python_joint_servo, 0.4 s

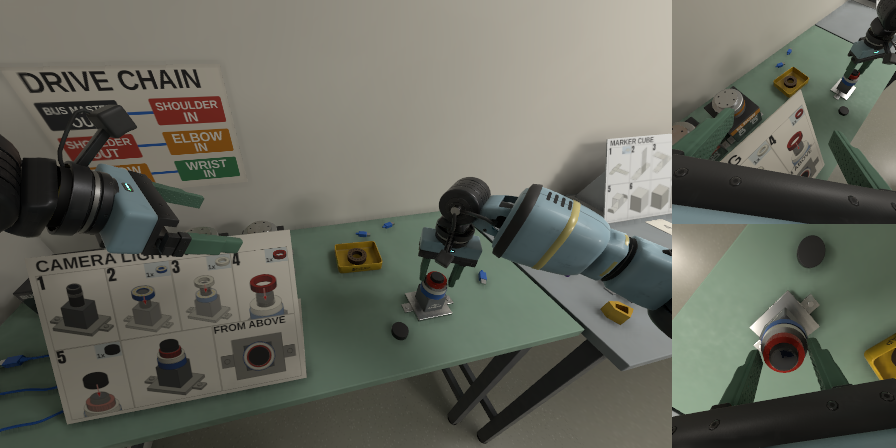R joints 96 42 -78 90 -100 94 -114, 535 -251 104, 0 -1 -100, 34 94 -1, 53. L joints 89 57 -42 133 77 -76 -161, 456 167 335, 59 -51 -63, -73 -67 -14, 110. Torso joints 464. Base. Camera 163 -3 547, 80 -3 -60, -4 -100 0
right.servo_j([1.681, 0.734, -1.366, 1.573, -1.739, 1.633, -1.982])
right.gripper.move(0.053)
left.servo_j([1.551, 0.989, -0.728, 2.314, 1.345, -1.324, -2.802])
left.gripper.move(0.110)
torso.move(0.464)
base.move(0.000, 0.000, 0.000)

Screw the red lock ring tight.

right.servo_j([1.699, 0.735, -1.392, 1.571, -1.726, 1.619, -2.736])
